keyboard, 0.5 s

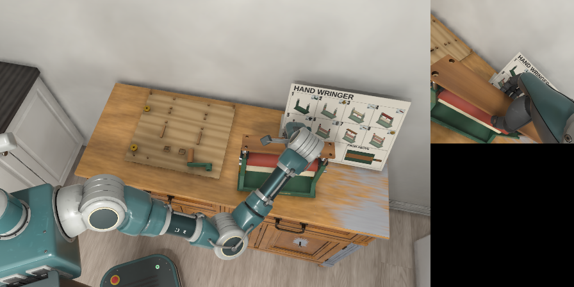R 219 978 531, 1 100 0, 11 0 99, 50, tips 15 14 124, 21 80 125, 4 80 125, -12 80 122, -28 76 109. Base. Camera 1256, -2 88 48, 100 2 0

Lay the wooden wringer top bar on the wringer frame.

> a1 f6 w1 x15
